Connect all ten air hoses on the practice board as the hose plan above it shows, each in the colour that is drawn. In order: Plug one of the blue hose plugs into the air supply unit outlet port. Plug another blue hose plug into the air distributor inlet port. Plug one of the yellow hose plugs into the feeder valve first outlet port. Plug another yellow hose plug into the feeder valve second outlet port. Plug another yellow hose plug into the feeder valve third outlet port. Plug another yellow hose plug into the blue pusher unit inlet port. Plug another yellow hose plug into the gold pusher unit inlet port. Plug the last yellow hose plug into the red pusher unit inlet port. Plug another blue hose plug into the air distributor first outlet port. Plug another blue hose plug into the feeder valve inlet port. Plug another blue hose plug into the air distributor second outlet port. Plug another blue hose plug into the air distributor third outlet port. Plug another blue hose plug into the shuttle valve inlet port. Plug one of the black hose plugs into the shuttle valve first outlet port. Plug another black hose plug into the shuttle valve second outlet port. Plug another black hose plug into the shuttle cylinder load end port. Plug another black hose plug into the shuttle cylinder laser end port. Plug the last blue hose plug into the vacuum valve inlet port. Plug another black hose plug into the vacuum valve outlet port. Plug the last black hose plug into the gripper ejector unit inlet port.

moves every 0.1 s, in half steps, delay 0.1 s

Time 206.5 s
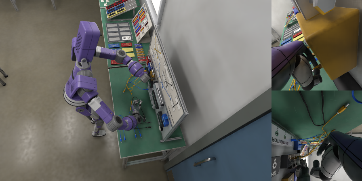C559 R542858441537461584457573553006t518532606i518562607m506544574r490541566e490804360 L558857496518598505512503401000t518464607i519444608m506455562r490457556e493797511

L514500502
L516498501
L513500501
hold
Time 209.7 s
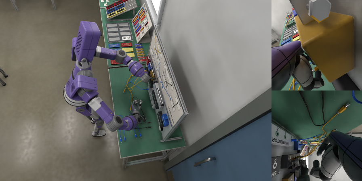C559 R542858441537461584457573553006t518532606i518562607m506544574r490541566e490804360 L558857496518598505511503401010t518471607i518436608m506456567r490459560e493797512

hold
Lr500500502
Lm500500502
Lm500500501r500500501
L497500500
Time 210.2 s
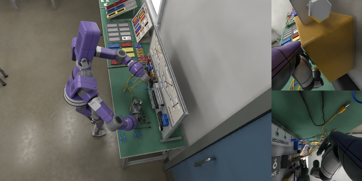C559 R542858441537461584457573553006t518532606i518562607m506544574r490541566e490804360 L558857496518598505511503401009t517470606i518436608m506456574r490460566e493797512

R501494496 L481496497500502500500
R501488490 L463490490500504500500
R501482484 L450472484500512500500
R502478480 L444458478500522500500e494484554
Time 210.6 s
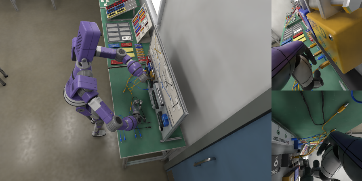C559 R543857440537461584457573553006t518532606i518562607m506544574r490541566e490803359 L553855494518598504509503400009t517470606i518436608m506456574r490460566e493797516

R505476477 L449462472500528500500
R505474477 L458476466499532501500
R503474479 L465490465499532501500
R503474479 L469498466499532501500
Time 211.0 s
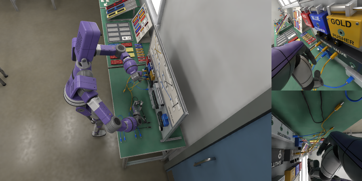C559 R544851434537461584457573553006t518532606i518562607m506544574r490541566e487798355 L542848487520598499483502401009t517470606i518436608m506456574r490460566e491795526

R505474477 L472502466499534501500
R505474477 L472504466499534501500e498494511
R503474479 L472506469497532500500
R503476479 L472504469497532500500
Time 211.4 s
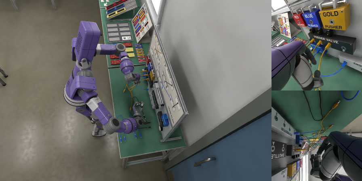C559 R544845429537461584457573553006t518532606i518562607m506544574r490541566e485795351 L535849479518598493459501409009t517470606i518436608m506456574r490460566e490794529

R505478477 L472504466497534500500
R503478479 L473506467499532501500
R503476479 L472508466499532501500
R503476481 L474510466497532500500e500496503
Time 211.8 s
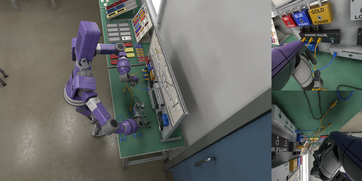C559 R545841425537461584457573553006t518532606i518562607m506544574r490541566e484793349 L530850472516598488440500420009t517470606i518436608m506456574r490460566e490794530

R504480484 L480518465499534499500
R501490493 L486524465500534500500
R500496497 L489532465499532501500
R501498499 L489534465499532501500
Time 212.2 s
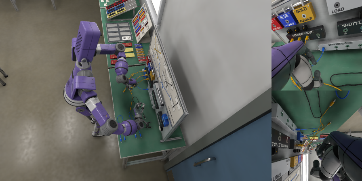C559 R545837422537461584457573553006t518532606i518562607m506544574r490541566e482791348 L526854464513598484422500438009t517470606i518436608m506456574r490460566e490795530

L489536465500534500500e500508494
L490536464499534499500t500501500
L490536464499534499500
L490536466500532500500
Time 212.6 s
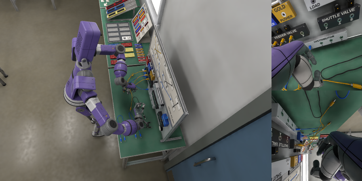C559 R546837422537461584457573553006t518532606i518562607m506544574r490541566e482790348 L523863456508598481408500462010t517471606i518436608m506456574r490460566e490798528

L490536466500534500500e501506493
L490534466499532501500
L490534466499532501500
L492534468499532499500
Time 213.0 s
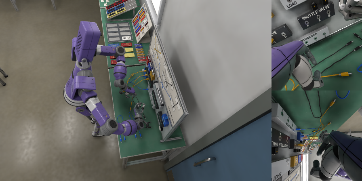C559 R546837422537461584457573553006t518532606i518562607m506544574r490541566e482790348 L521870449503598480402499483010t517471606i518436608m506456574r490460566e490799526

L493526475499524499500
L495516485500514500500
L498506493500506500500
hold
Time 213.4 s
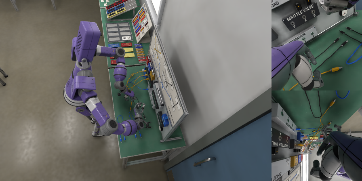C559 R546837422537461584457573553006t518532606i518562607m506544574r490541566e482790348 L520875444500598480400500499010t517471606i518436608m506456574r490460566e490802524

hold
L501508493500502500500
L502518486499506499500e501504487
L505528480499508499500
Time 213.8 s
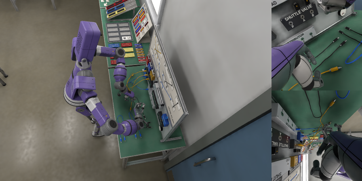C559 R546837422537461584457573553006t518532606i518562607m506544574r490541566e482790348 L520877442500598479400500501010t517471606i518436608m506456574r490460566e490802523

L508534477499510499500
L508536477499510499500
L510536477500510497500
L510536477500512497500
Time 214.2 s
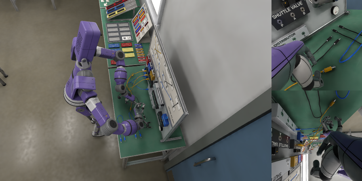C559 R546837422537461584457573553006t518532606i518562607m506544574r490541566e482790348 L521883438499598479400501507010t517471606i518436608m506456574r490460566e489805520

L508534477500512497500e499514475
L508536483499508499500
L508538486499504499500e488530484
L504530493
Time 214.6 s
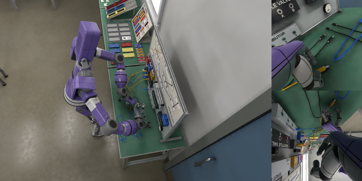C559 R546837422537461584457573553006t518532606i518562607m506544574r490541566e482790348 L524893433499598479401502515010t517471606i518436608m506456574r490460566e488811513

L500518497e486524498
L500510500
L501504501500500500500
hold
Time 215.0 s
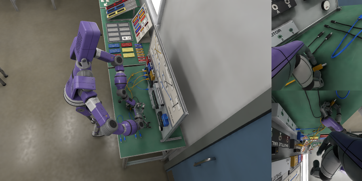C559 R546837422537461584457573553006t518532606i518562607m506544574r490541566e482790348 L524895433499598479401503515010t517471606i518436608m506456574r490460566e486814513

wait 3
L500502500
L500504500
hold
L500502500
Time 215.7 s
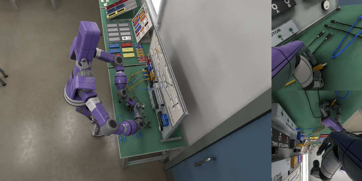C559 R546837422537461584457573553006t518532606i518562607m506544574r490541566e482790348 L524896433499598479401502515010t517471606i518436608m506456574r490460566e486815513

L500504500
hold
hold
Lt500500501
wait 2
L500504500t500495501i501505500
R500500500
L500502500i500505500
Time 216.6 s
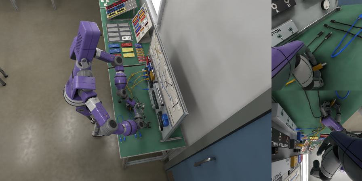C559 R545837422537461584457573553006t518532606i518562607m506544574r490541566e482790348 L523896433499598479401502515006t517468606i518439608m506456574r490460566e486815513

Lt500497500i500505500
Li500505500
L501502501t500502499i500501499
Lt500499498i500502498m500500499r500500499
Lt501497498i501502498m500500497r500500497
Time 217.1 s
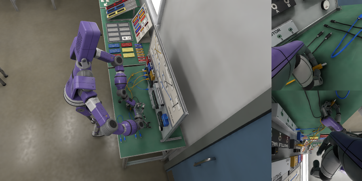C559 R546837422537461584457573553006t518532606i518562607m506544574r490541566e482790348 L524896433499598479401502515003t517467606i518443608m506456574r490460566e486815513

Li501503499
L500502500m500500497r500500497
Li500504499m500500497r500500497
Lm500500497r500500497
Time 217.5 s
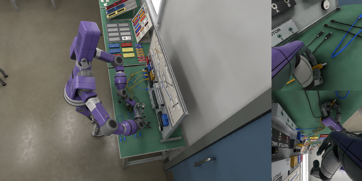C559 R546837422537461584457573553006t518532606i518562607m506544574r490541566e482790348 L524896433499598479401503515002t518466605i519443607m506456570r490460562e485815513

Lm500500497r500500497
hold
Lm500500497r500499498
L500498500t500495498i501506497m500499498
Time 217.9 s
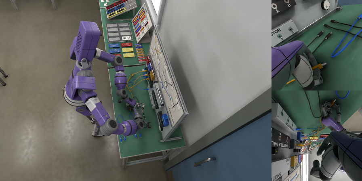C559 R546837422537461584457573553006t518532606i518562607m506544574r490541566e482790348 L524896433499598479401503515001t518466606i518443608m507456567r490460559e485815513

L500494500t500491496i502510495m500499498r500499499
L500492500t500492496i502509495r500499499
L500488500t500491496i502510495m500500499r500499499
L500486500t500493497i501508496m500500499r500499499
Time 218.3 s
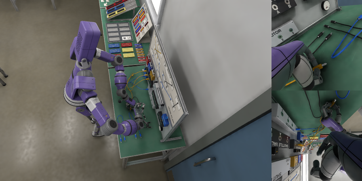C559 R546837422537461584457573553006t518532606i518562607m506544574r490541566e482790348 L523894433499598479401502515001t518465606i519444608m507455564r490458557e486814513

L500486500t500496499i501505498r500499499
L500490500i501505497m500500499
hold
Lr500500499
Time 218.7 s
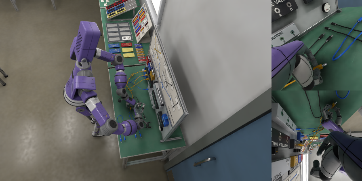C559 R546837422537461584457573553006t518532606i518562607m506544574r490541566e482790348 L523892433499598479401503515001t518466606i519444608m507455563r490457556e486813514

hold
hold
L489496500500494500500
L476488502500486500500
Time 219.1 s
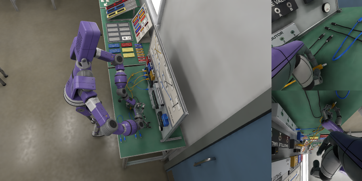C559 R546837422537461584457573553006t518532606i518562607m506544574r490541566e482790348 L523892433500598479401502513001t518466606i519444608m507455563r490457555e486813514

L462482503501480501500e496506502
L452478502500474503500t500495498i501506497
L448476501500472503500t500494497i501507496
L452476502502470504500t500493496i502508495
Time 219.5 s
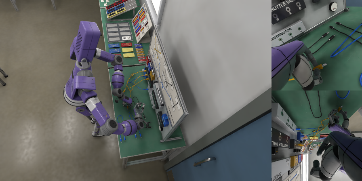C559 R546837422537461584457573553006t518532606i518562607m506544574r490541566e482790348 L515888434502598478400501498001t518466606i519444608m507455563r490457555e485815515

L459468506502472504500t500492496i502509495e498506490
L469464510500476503500t500490496i502510494
L481456515499480504500t501489495i502510493
L488452519499484507500
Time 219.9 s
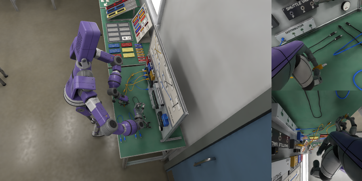C559 R546837422537461584457573553006t518532606i518562607m506544574r490541566e482790348 L506879436503598479403498477000t518465606i521444608m507455563r490457555e484817514

L494448519500484506500i500511493e510482512
L494448519500484506500
L492448520499486507500
L494448521499486507500
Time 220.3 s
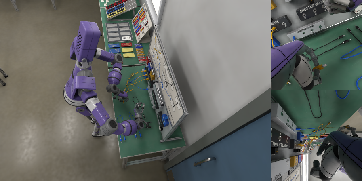C559 R546837422537461584457573553006t518532606i518562607m506544574r490541566e482790348 L505869440502598478406494467000t517465607i521445608m507455563r490457555e485815516

L494452521497484506500e505484510
L492452520497484506500
L495450520499484507500
L497454519499486507500e512476505
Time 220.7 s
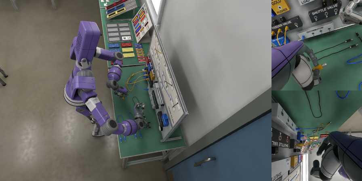C559 R546837422537461584457573553006t518532606i518562607m506544574r490541566e482790348 L503858444500597476411489456000t517465607i521445608m507455563r490457555e486811519

L496462513499488504500e516468504
L498476509
L497490503501498501500t503491495i500508495e506488500
Lt503494497i499505497m500499499
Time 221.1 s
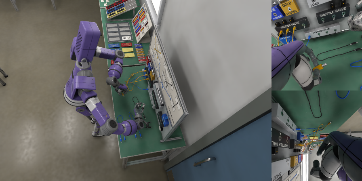C559 R546837422537461584457573553006t518532606i518562607m506544574r490541566e482790348 L502851447499597476414487450000t517465607i521445608m507455563r490457555e489806520

Lt503495497i499504497
L500500500
Li500504498
Lt500495498
